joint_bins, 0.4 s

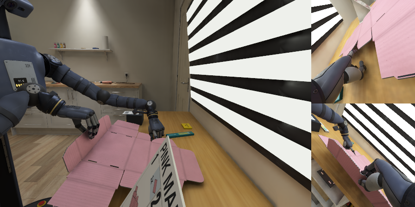R joints 23 39 -45 144 10 -84 46, 421 -96 143, 27 9 -96, 91 31 29, 0, tips 16 39 124, 22 54 126, 4 48 125, -12 46 121, -28 49 109. L joints 51 17 -38 45 79 -66 -70, 658 135 -13, 4 -10 -99, -31 94 -11, 1, tips 33 -77 95, 27 -147 92, 5 -40 64, -10 -38 59, -22 -38 57. Torso joints 655. Base. Camera 653 -605 376, 1 98 -22, 100 -1 2

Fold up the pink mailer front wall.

118 130 124 121 117 142 129 0 128 128 128 128 128 128 128 128 128 128 128 128 128 128 128 128 126 131 123 133 127 119 2 128 128 128 128 134 136 128 128 128 128 128 128 128 128 128 128 128 128 128
